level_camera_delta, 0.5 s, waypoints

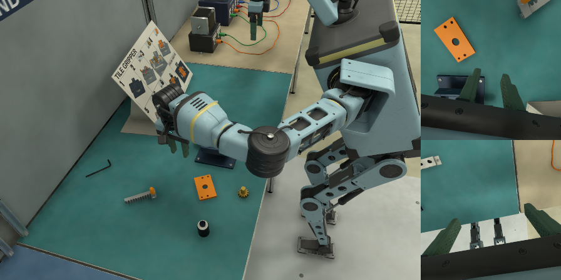R 137 625 1226, 0 100 0, 30 0 96, 110. L -152 765 726, 0 100 0, -88 0 48, 35. Base. Camera 880, -5 70 71, 100 7 0

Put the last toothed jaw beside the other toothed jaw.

R500500500 L426524418500420501500 B500500500
